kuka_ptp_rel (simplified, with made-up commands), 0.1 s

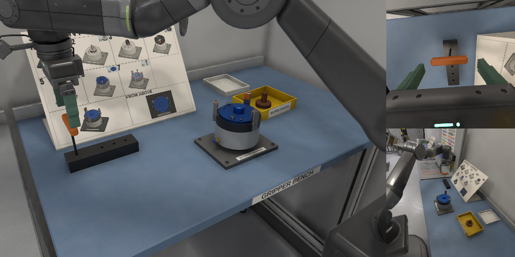R joints -46 62 26 0 91 -43, 607 475 146, 0 0 -100, 100 -1 0, 104. Torso joints 438. Base. Camera -38 579 459, 72 -48 -51, -55 -84 1

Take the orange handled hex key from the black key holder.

PTP_REL {A1 0.01, A2 0.13, A3 0.37, A4 0.00, A5 -0.46, A6 -0.26}
